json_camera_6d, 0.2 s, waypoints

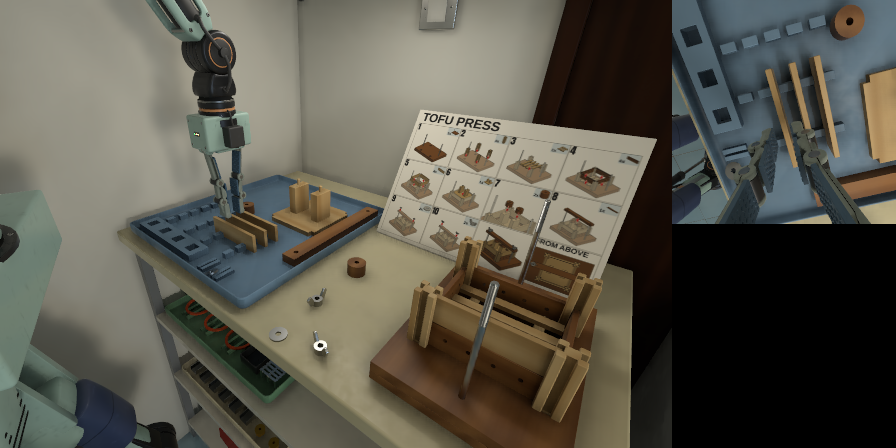R -217 -40 688, -1 89 46, 63 -35 70, 19. Base. Camera 382, 2 -89 -46
{"arm": {"position": [-0.217, -0.040, 0.688], "rotation": [-0.778, -0.294, 0.555, 0.628, -0.350, 0.695], "gripper": 0.019}, "base": [0.000, 0.000, 0.000]}

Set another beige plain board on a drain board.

{"arm": {"position": [-0.221, -0.028, 0.699], "rotation": [-0.778, -0.302, 0.551, 0.628, -0.353, 0.694], "gripper": 0.019}, "base": [0.000, 0.000, 0.000]}
